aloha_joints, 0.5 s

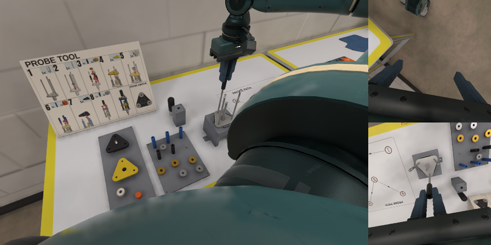R joints 24 108 -28 112 104 -81 33, 326 -479 1057, 0 0 -100, 34 94 0, 13. L joints 87 96 -94 136 -94 85 -123, 278 361 982, 0 -1 -100, -29 96 -1, 110. Torso joints 443. Base. Head -45 49. Camera 85 -55 1369, 47 -47 -75, -70 -71 0
[1.523, 1.677, -1.641, 2.376, -1.648, 1.482, -2.146, 1.00, 0.411, 1.887, -0.481, 1.953, 1.822, -1.417, 0.568, 0.12, 0.443, 0.000, 0.000, 0.000, -0.781, 0.848]

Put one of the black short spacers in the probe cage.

[1.523, 1.678, -1.641, 2.376, -1.648, 1.482, -2.146, 1.00, 0.405, 1.879, -0.511, 1.961, 1.803, -1.384, 0.574, 0.00, 0.443, 0.000, 0.000, 0.000, -0.780, 0.848]
